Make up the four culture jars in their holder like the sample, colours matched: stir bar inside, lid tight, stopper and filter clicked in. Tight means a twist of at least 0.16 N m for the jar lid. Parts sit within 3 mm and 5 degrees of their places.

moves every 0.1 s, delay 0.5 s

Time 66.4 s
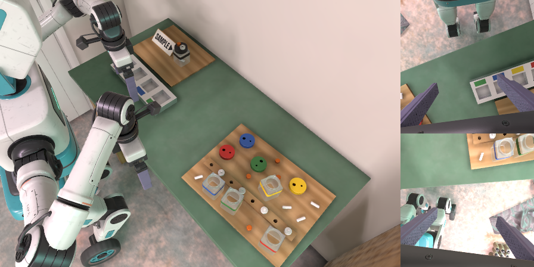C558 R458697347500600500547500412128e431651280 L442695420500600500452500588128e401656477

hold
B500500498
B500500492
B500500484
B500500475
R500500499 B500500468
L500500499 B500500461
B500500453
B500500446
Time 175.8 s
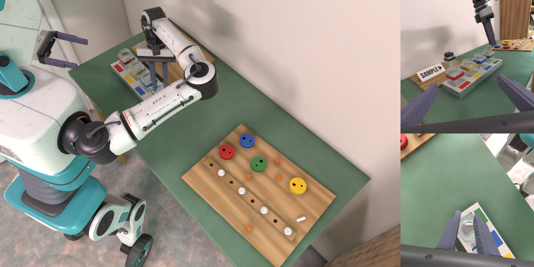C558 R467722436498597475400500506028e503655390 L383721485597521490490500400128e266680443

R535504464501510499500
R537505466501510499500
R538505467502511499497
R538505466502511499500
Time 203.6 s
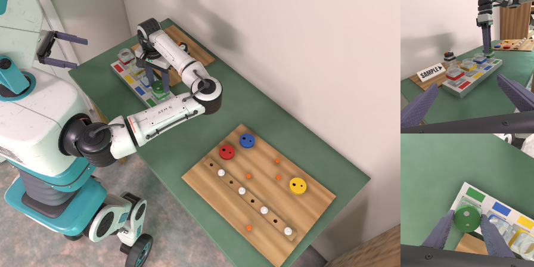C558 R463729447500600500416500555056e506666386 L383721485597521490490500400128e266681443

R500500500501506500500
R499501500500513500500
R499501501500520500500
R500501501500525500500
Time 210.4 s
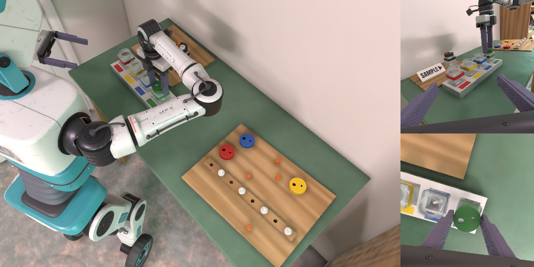C558 R463729446500600500575500434055e507668386 L383721485597521490490500400128e266680443

hold
R500500500500507500500
R500500500500514500500
R500500500500521500500
R500500500500527500500
R500500500500531500500
R500500500500532500500
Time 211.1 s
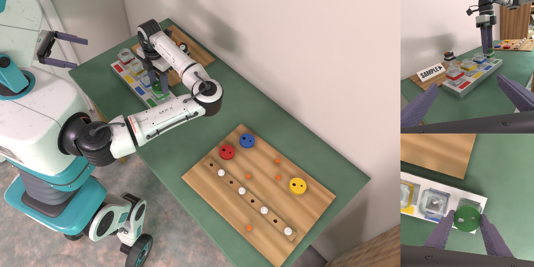C558 R463729446500600500574500433054e507668386 L383721485597521490490500400128e266680443

R500500500500533500500
R500501500500533500500e499497501
R500501501500533500500e500496500
R500501501500533500500
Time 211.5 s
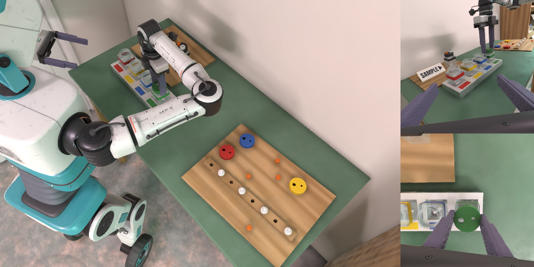C558 R463729446500600500546500411054e507668386 L383721485597521490490500400128e266681443

R500501501500533500500
R501501501500533500500
R501501500500534500500
R501501500500534500500
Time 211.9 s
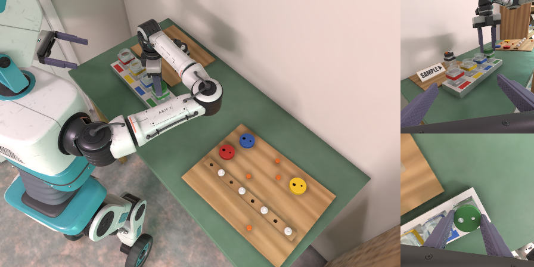C558 R462730447500600500499500400054e507668386 L383721485597521490490500400128e266681443

R501501500500533500500
R501501501500533500500
R501501500500533500500
R501501500500533500500
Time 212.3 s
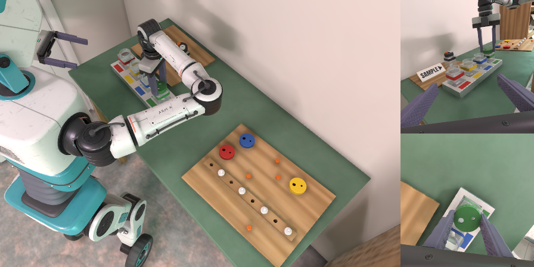C558 R463730447500600500450500413054e506668386 L383721485597521490490500400128e266681443

R500501500500534500500e500495499
R500500500500534499500e500496500
R500500500500533499500e500499500
R500501500500533500500
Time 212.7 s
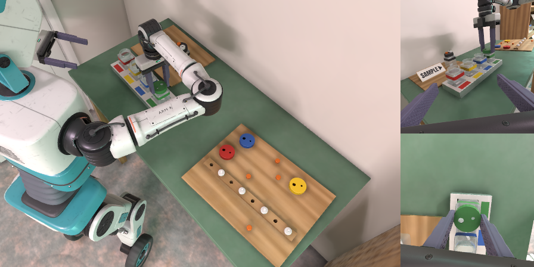C558 R463730447500600500415499448054e506668386 L383721485597521490490500400128e266681443

R500500500500532500500
R500500500500529500500
R500500500500524500500
R500500500500519500500
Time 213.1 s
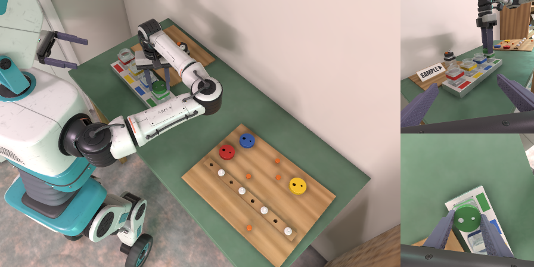C558 R463730447500600500400500496054e506667386 L383721485597521490490500400128e266681443

R500500500500510500500
hold
hold
R500500500500503500500
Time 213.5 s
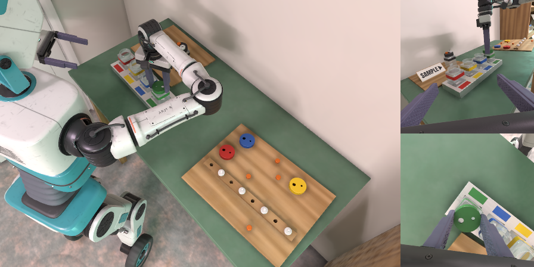C558 R463730447500600500410500545054e507667386 L383721485597521490490500400128e266681443

R500500500500506500500
R500501500500509500500
R500501501500512500500
R500501500500514500500
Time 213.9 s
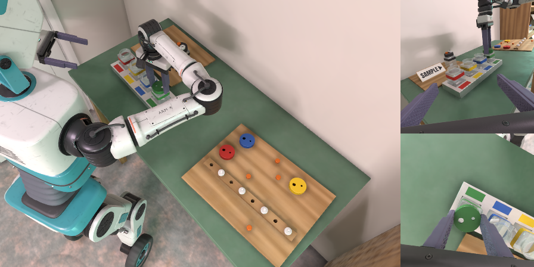C558 R463730447500600500415500552054e507667386 L383721485597521490490500400128e266681443

R500501500500514500500
R500501500500513500500
R499501500500511500500
R499501500500507500500
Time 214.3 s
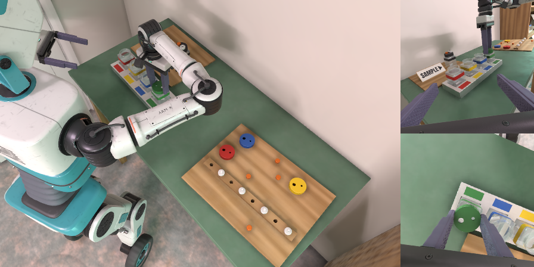C558 R463730447500600500421500561054e507667386 L383721485597521490490500400128e266681443

hold
hold
R500500500500503500500
R500500500500506500500
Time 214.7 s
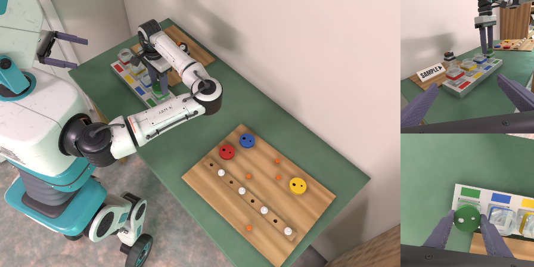C558 R463730447500600500435500576054e506667386 L383721485597521490490500400128e266681443

R500500500500509500500
R500500500500512500500
R500500501500514500500
R499500501500515500500
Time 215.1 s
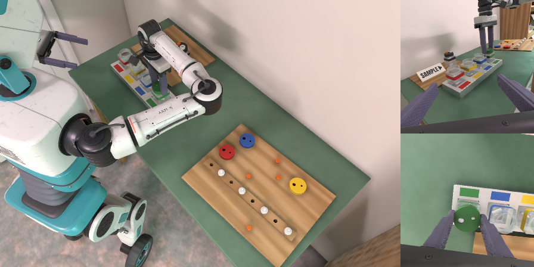C558 R463730447500600500439500579054e506667386 L383721485597521490490500400128e266681443

R499500500500514500500
R499500500500512500500
hold
hold
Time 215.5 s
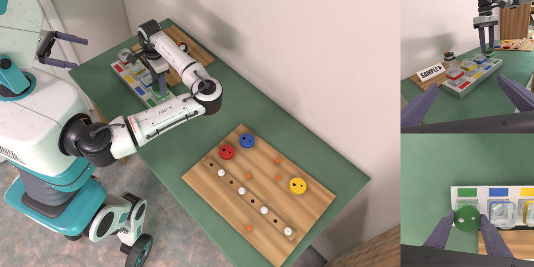C558 R463730447500600500451500587054e506667386 L383721485597521490490500400128e266681443

R500500500500501500500
hold
R500500500500501500514
hold
